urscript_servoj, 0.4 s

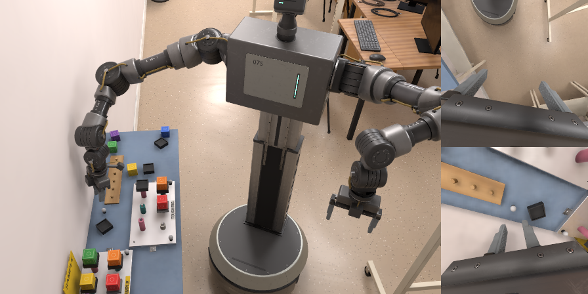R joints 59 60 -83 74 -59 -15 131, 507 -546 111, 14 -8 -99, 51 86 1, 32. L joints 121 48 -125 117 -71 13 155, 465 351 371, 0 0 -100, 0 100 0, 110. Torso joints 930. Base. Camera 1271 253 1359, -67 -26 -70, -38 93 2
servoj([1.0353, 1.0425, -1.4494, 1.2948, -1.0379, -0.2598, 2.2891]) # right
rq_move(180) # right
servoj([2.1161, 0.8321, -2.1861, 2.0427, -1.2363, 0.2313, 2.7086]) # left
rq_move(0) # left
set_torso([0.930])
set_base([0.000, 0.000, 0.0000])

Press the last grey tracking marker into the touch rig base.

servoj([1.0115, 1.0250, -1.4518, 1.2670, -1.0092, -0.2610, 2.2831]) # right
servoj([2.1160, 0.8312, -2.1860, 2.0420, -1.2364, 0.2317, 2.7086]) # left
set_base([0.000, 0.000, 0.0002])
